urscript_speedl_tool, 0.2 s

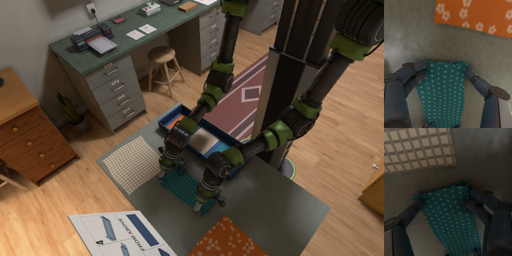R -148 934 511, 1 100 2, 77 -2 63, 80, tips 0 -53 143, 12 50 145, -12 38 146. L -3 933 365, -2 100 -2, -70 -2 -72, 72, tips 0 40 145, 12 -50 144, -12 -49 144. Base. Camera 950, -5 77 64, 100 7 0

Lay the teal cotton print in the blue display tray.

speedl(in_tool([-0.006, -0.012, 0.004, -0.02, 0.00, 0.00]), a=5) # right
rq_move(207) # right
set_thumb([0.000, 0.146, -0.019]) # right
set_index([0.000, -0.113, -0.010]) # right
set_middle([0.000, -0.093, -0.021]) # right
speedl(in_tool([0.000, 0.017, 0.003, 0.07, 0.00, 0.00]), a=5) # left
rq_move(119) # left
set_thumb([0.000, -0.018, -0.001]) # left
set_index([0.000, 0.027, 0.008]) # left
set_middle([0.000, 0.026, 0.008]) # left
set_base([0.000, 0.000, 0.00])
